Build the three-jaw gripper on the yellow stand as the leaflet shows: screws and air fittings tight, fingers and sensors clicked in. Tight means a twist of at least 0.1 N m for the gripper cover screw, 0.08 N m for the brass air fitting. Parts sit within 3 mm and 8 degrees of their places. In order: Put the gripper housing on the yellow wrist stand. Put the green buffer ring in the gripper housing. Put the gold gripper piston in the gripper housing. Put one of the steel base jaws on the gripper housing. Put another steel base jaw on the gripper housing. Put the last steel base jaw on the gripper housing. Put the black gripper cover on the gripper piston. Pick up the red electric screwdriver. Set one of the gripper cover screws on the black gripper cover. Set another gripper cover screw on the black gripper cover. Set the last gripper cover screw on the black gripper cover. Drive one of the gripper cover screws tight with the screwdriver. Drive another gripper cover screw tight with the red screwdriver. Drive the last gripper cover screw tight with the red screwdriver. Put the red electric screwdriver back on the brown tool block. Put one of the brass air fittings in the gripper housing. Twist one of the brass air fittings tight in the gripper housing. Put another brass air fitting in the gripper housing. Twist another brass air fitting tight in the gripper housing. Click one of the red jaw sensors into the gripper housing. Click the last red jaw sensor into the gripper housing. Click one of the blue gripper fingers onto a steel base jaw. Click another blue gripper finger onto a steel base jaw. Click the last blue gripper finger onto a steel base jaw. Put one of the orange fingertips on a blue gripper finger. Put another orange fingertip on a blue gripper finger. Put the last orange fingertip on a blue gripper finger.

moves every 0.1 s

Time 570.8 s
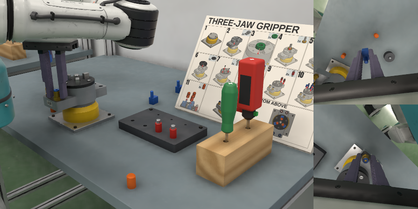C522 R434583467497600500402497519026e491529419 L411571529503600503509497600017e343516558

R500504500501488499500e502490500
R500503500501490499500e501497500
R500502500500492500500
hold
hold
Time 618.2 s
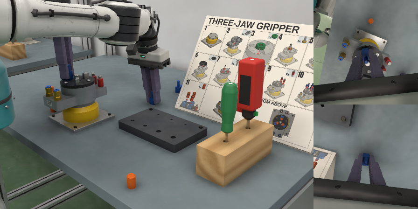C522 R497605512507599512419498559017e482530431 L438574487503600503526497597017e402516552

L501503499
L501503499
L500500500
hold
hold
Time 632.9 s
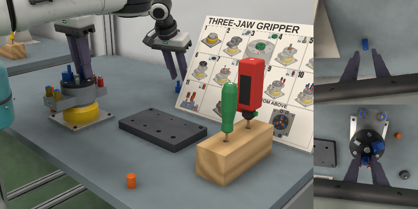C522 R449576489508599511430498571032e489514424 L518593539522591535417499556033e429527524

hold
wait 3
R500499500
R500496500
R500492500
R500489500
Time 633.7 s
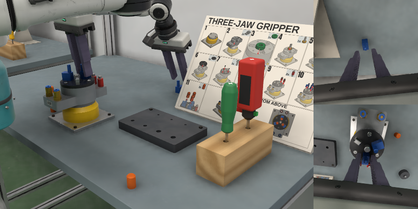C522 R449574489508599511430498571026e489514424 L518593539522591535417499556033e429527524

R501486499
R501482500
R500478501
R498475500
R498477499
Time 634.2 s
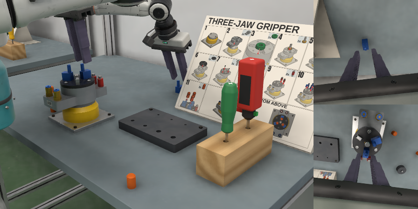C522 R449563489508599511430498571026e488508424 L518593539522591535417499556033e429527524

R500485499
R502491497
R504493493e503492493
R506495487e507486486
R509498479499500500500e511487480
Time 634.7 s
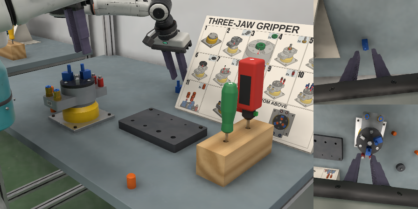C522 R450558486508599511430498571026e489503421 L518593539522591534417499556033e429527524

R510501472499500501500
R513504468
R515505467498500501500
R517506466498500501500
R517506465498500501507
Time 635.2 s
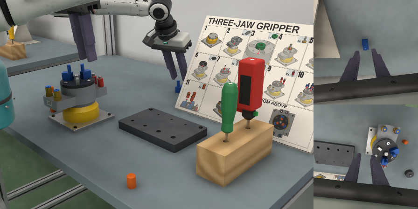C522 R457559469507599510430498571026e497505405 L518593539522591534417499556033e429527524

R517506464
R517506464498500501500
R516506464
R515505464498500501500
R515504464
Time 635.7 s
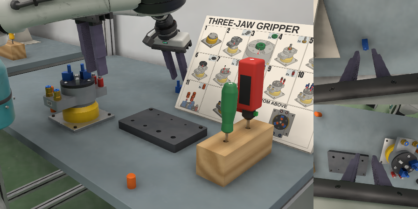C522 R466563449505600508430498571033e502509384 L519593539522591534417499556033e429527524

R515504464498500501500
R515505463e497504456
R515506463498501501500e495504453
R516506464
R516506465499500501500
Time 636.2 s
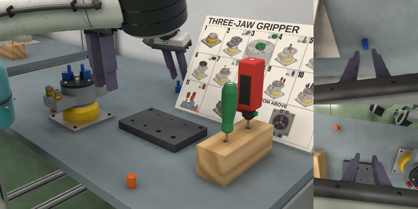C522 R474565429503600506430498572033e500512358 L519593539523591535417499556033e429527524

R515508466498500501500
R515510467498500501500
R515514468498500501500 L500502500
R515519469 L499504500
R514522472499500501500 L500507499
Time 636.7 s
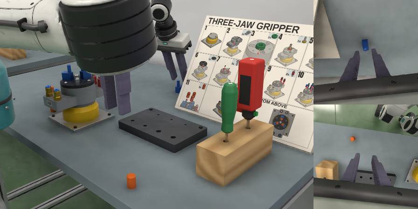C522 R482572411501600504430498572033e489517336 L518594538522591534417499556033e429528524

R512525476 L500508499
R509529480498500500500 L500509499
R507530483498500500500 L500510500
R505529487 L500509500
R504525489 L499508500
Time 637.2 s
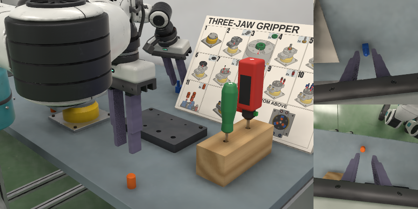C522 R486588400499600502430498572033e480521325 L518599538522591534417499556033e430530523

R503520492499500501500 L499507500
R502515494 L499507500
R502509496 L500506500
R501505497 L500504499
L500501499500501500500
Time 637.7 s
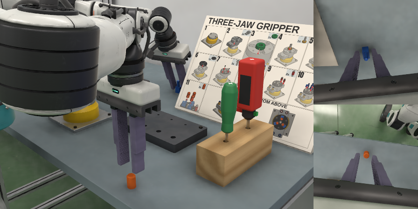C522 R487595397498600501430498572033e478522323 L518602538522591535417499556033e429532523

hold
hold
R501501500 L500500500
R501503500
R500505501
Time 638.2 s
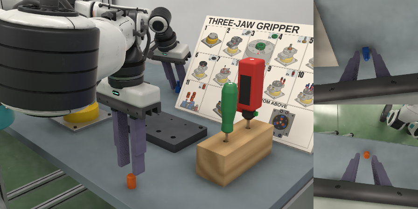C522 R487596397499600501430498572033e478522323 L518602538523591534418499557033e429532523

R499507502
R499508502
R499509502
R500509501
R499508501
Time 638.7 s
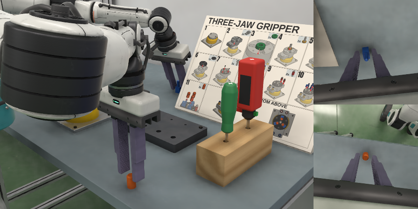C522 R487601398498600501430498572033e479523324 L518602538523591534418499557033e429532523

R499508500
R499508500 L500500501
R500506500
R500504499
R500502499
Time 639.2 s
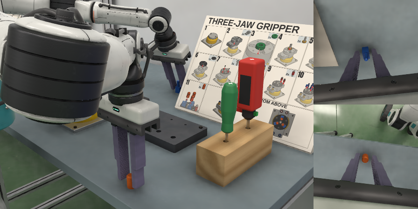C522 R487604398499600501430498572033e480524325 L518602538523591534418499557033e429532523

hold
hold
R500500500500500500467 L500500500500500500467
hold
hold
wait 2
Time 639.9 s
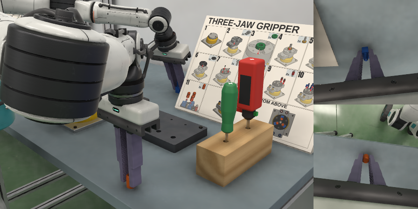C522 R487604398499600501430498572017e479524325 L518602538523591534418499557017e429532523

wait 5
R500499500 L500499500
L500498500
R500498501 L499497501
R500496501 L499496501
R501494500 L499494501
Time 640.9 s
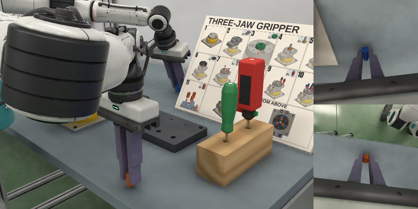C522 R487603398499600501430498572017e480524325 L518601538523591534418499557017e429531524

R501493499 L499493500
R500492500 L499492499
R500491500 L499491500
R501490500 L498489501
R500489500 L498487500
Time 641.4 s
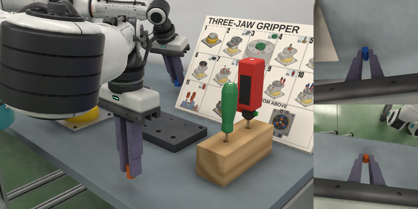C522 R487598398499600501430498572017e479523324 L517595538523591534418499557017e428529526

R500488501 L496486498
R500487502 L494486497
R500487504 L492486496
R499488504 L490485496e493490511
R500488505e505495504 L489484494
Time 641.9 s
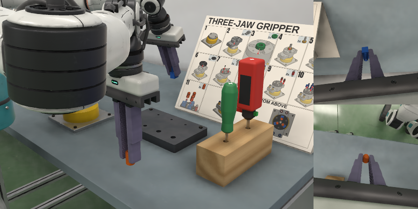C522 R487591400499600501430498572017e480522325 L513587537523591535418499557017e425525531

R500488505 L488484493
R499488506 L487485492
R498489508 L486487492
R499489509 L486488492500502501500
R500490510 L487488492500506501500
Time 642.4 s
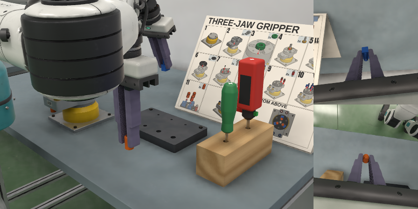C522 R487584404499600501430498572017e484520329 L506580532524591534419499559017e421522537

R500491510 L488487491500511500500
R498492509 L487487490500516500500
R498492510 L488487489500518501500
R498492511 L488487490500518501500
R499492511 L489487490500518501500e484492513
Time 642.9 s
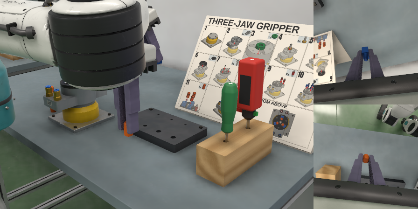C522 R486580409499600501430498572017e488520334 L499573527533591526441498581017e412520544

R499492512 L488488490500518500500
R498492511 L487489489500518501500
R498492511 L486489488499518501500
R498492511 L487489488500518500500
R498492511 L488490488500518500500
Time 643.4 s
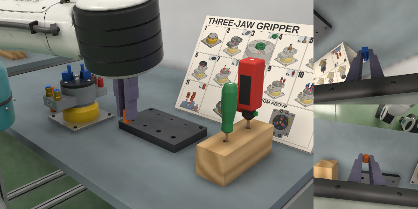C522 R485575415499600501430498572017e493519341 L492566522540591514472498596017e404517550

R498492511 L488491488500518501500
R498493511 L488492487500518501500
R498493511 L487493485500519500500
R498492511 L486493485500519500500
R498491511 L486494484500518501500e491496504
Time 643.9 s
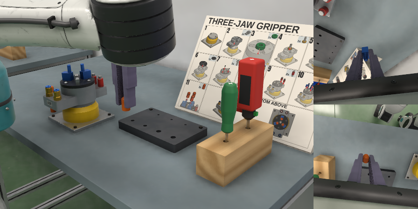C522 R484571421498600501430498572017e496518348 L485562514542591500507497600017e397517554

R499492511 L486494484500518501500
R499492511 L486494484500518500500
R498492510 L486493485500518500500
R499492509 L487492485500518501500
R499493509 L487493485500518501500
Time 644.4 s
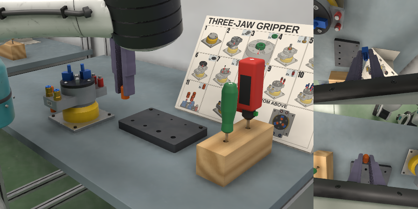C522 R484567427499600501430498572017e499515355 L478558506538591486540497591017e393516556

R500493508 L486493486500518500500
R499493507 L484493486500518500500
R499494507 L484494485500518501500
R499496506 L484494484500519501500
R499497505 L484494485500519500500
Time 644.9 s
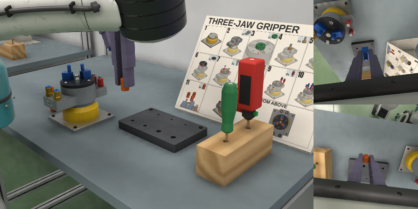C522 R483564431499600501430498572017e500513360 L469555498531592474570497572017e392516556

R499497504 L483494486500518500500
L483496485500518501500e499497500
R501499501 L484497485500518501500
L485497485500518500500
L485498485500518500500
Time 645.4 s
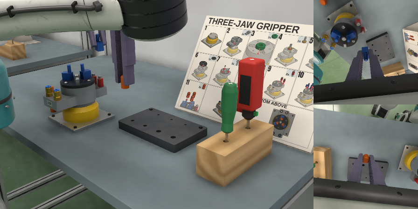C522 R483563432498600501430498572017e500513361 L461553490520592466590497544017e392516556

L484500485500518501500
L484500486500516501500
L485500486500509500500
L484501487500503500500
L484503487
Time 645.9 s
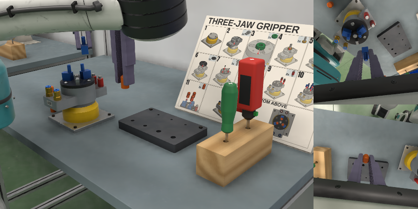C522 R483563432499600501430498572017e500513361 L452553482513592463596497527017e393517556

L485505488
L488509490
L491512492
L494514495
L497515498
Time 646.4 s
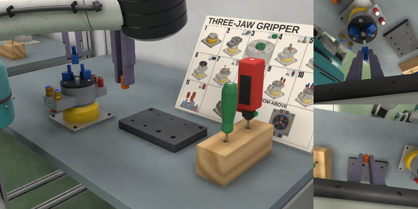C522 R483563432499600501430498572017e500513361 L447559478513592463596497527017e392519556

L499515500
L500514500
L500512500
L500510500e497501501
L499509499
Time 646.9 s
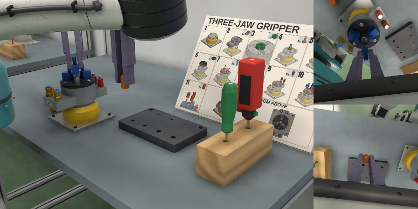C522 R483563432499600501430498572017e500513361 L447566478513592463596497527017e390522556

L499508499
L499507499
L500504500
L500502500
L500502500
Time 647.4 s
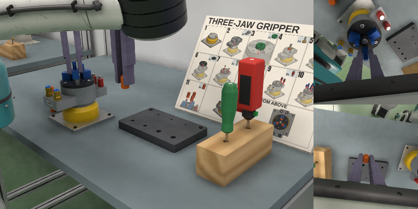C522 R483563432499600501430498572017e500513361 L446568478513592463596497527017e390524557

hold
hold
L500499500
L501498501
L501498501499500500500
L501499501
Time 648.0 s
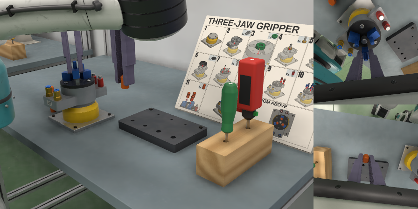C522 R483563432499600501430498572017e500513361 L447568478513592462596497527017e390524557

L501500501499500501500
L501500501
hold
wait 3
L501501500
hold
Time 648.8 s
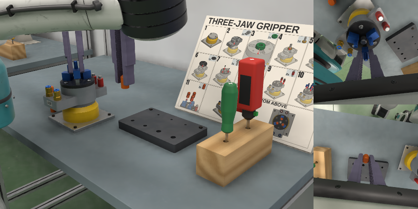C522 R483563432499600501430498572017e500513361 L447568478512591461596498527017e390524557

L501502500
hold
L500502500
L500502500
L500503500
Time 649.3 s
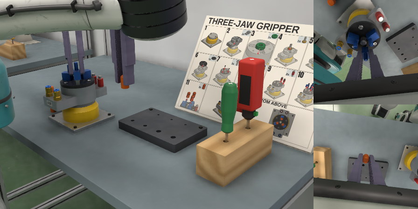C522 R483563432499600501430498572017e500513361 L447569478512591461596499527017e390524557

hold
L500502500
L500502501
L500503501
L500503500
